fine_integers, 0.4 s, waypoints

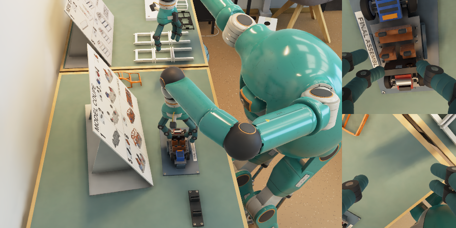R 335 -332 173, 0 0 -100, -89 -46 0, 78, tips 0 -48 146, 12 47 147, -12 47 146. L 440 31 52, -9 3 -100, 85 -52 -9, 48, tips 0 29 146, 12 -46 147, -12 -25 147. Base. Camera 827 895 1002, -28 -68 -67, -93 38 1
33549,-33218,17250,-26836,16271,-13,7751,0,-4796,14566,1152,4667,14676,-1151,4663,14639,44019,3086,5228,-26832,-14983,1011,4764,0,2932,14572,1152,-4588,14678,-1152,-2495,14739,0,0,0

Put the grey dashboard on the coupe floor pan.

33556,-33219,17248,-26838,16269,-13,7762,0,-4768,14564,1151,4698,14676,-1152,4695,14639,44028,3086,4726,-26835,-14979,1004,3259,0,2525,14567,1151,-4634,14665,-1151,-2098,14629,10,4,0
